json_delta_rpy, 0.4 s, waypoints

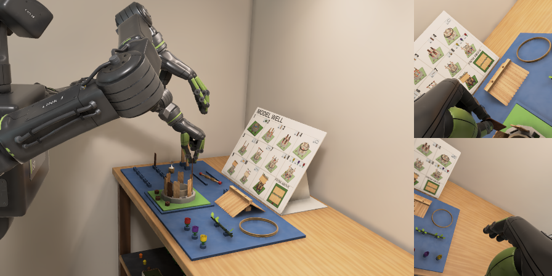R 427 8 392, 0 0 -100, 100 0 0, 96, tips 15 -12 123, 21 106 124, 4 106 125, -13 107 122, -28 104 102. L 510 338 153, 4 -1 -100, -99 13 -4, 0, tips 15 -39 125, 17 -52 126, 7 -44 66, -10 -41 59, -22 -41 54. Base. Camera 330 -1023 601, 16 95 -26, 99 -15 4

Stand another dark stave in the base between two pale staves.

{"right": {"position": {"x": -0.4, "y": 0.6, "z": 0.3}, "thumb": {"thumb_x": -0.1, "thumb_y": 0.0, "thumb_z": 0.0}}, "left": {"position": {"x": 1.4, "y": -4.0, "z": -37.5}, "rotation": {"roll": 0.0, "pitch": 0.0, "yaw": -0.3}, "thumb": {"thumb_x": 0.5, "thumb_y": -7.6, "thumb_z": -2.4}, "index": {"index_x": 1.0, "index_y": 6.2, "index_z": -2.5}, "middle": {"middle_x": 0.0, "middle_y": 0.0, "middle_z": -0.1}, "ring": {"ring_x": 0.2, "ring_y": 0.2, "ring_z": 0.6}, "little": {"little_x": 0.5, "little_y": 0.6, "little_z": 0.5}}, "base": {"forward": 0.0, "left": -0.1, "turn_left": 0.0}}
